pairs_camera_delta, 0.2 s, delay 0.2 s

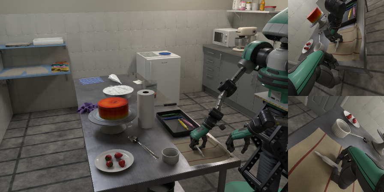R 294 297 1387, 2 94 34, -97 10 -24, 3, tips 18 33 106, 18 58 108, 6 44 65, -10 42 57, -22 41 52. L 449 256 1205, 1 94 34, 81 19 -55, 30, tips 15 -24 124, 21 -69 125, 4 -69 125, -13 -70 122, -27 -72 109. Base. Camera 1594, -1 -94 -34

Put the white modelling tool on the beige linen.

R: position x=+0 y=+2 z=+2 rotation rx=-0.3 ry=+0.4 rz=-0.2 grip=-3 thumb thumb_x=+0 thumb_y=+3 thumb_z=-1 index index_x=+1 index_y=-3 index_z=-2 middle middle_x=+0 middle_y=+0 middle_z=+0 ring ring_x=+0 ring_y=+0 ring_z=+0 little little_x=+0 little_y=+0 little_z=+0 | L: position x=+0 y=-1 z=+0 grip=-1 thumb thumb_x=+0 thumb_y=+0 thumb_z=+0 index index_x=+0 index_y=+0 index_z=+0 middle middle_x=+0 middle_y=-1 middle_z=+0 ring ring_x=+0 ring_y=-1 ring_z=+0 little little_x=+0 little_y=+0 little_z=+0 | base forward=+0 left=+0 turn_left=+0.0
